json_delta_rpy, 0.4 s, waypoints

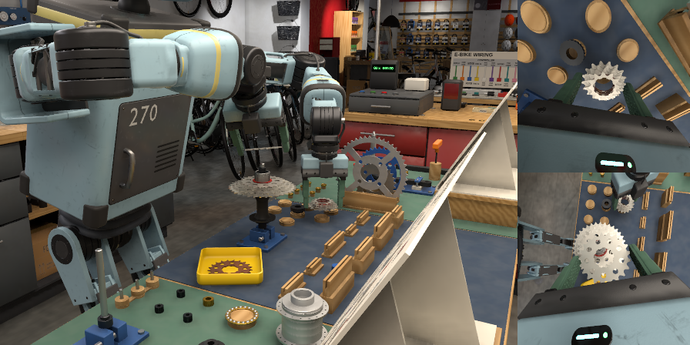R 367 2 228, -5 52 -85, 95 28 12, 87. L 427 222 48, 0 0 -100, 88 47 0, 75. Camera 833 -931 451, -44 86 -26, 89 45 0

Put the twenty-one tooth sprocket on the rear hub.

{"right": {"position": {"x": -9.4, "y": 14.3, "z": -9.9}, "rotation": {"roll": 4.6, "pitch": 5.5, "yaw": -4.3}, "grip": 0.70}, "left": {"position": {"x": 0.0, "y": 0.0, "z": 0.5}, "rotation": {"roll": 0.1, "pitch": 0.0, "yaw": 0.3}, "grip": 0.59}}
